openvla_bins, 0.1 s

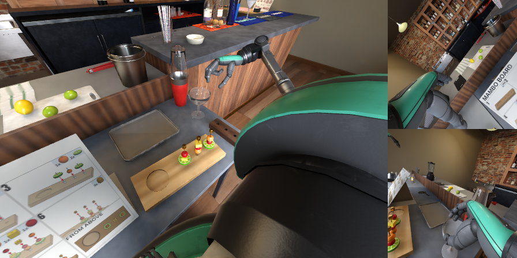R 88 -196 583, -43 85 30, -90 -40 -14, 40, tips 15 19 124, 24 75 125, 6 75 125, -10 40 66, -22 39 59. L -516 134 -70, -34 49 81, 40 85 -34, 96, tips 15 12 123, 21 -106 124, 4 -106 125, -13 -107 122, -28 -104 102. Base. Head -43 46. Camera 509, 3 -67 -74

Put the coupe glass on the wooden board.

135 124 135 119 134 138 110 128 128 128 128 128 128 128 128 128 128 128 128 128 128 128 128 128 128 128 128 128 255 128 128 128 128 128 128 128 128 128 128 128 128 128 128 128 128 128 128 128 128
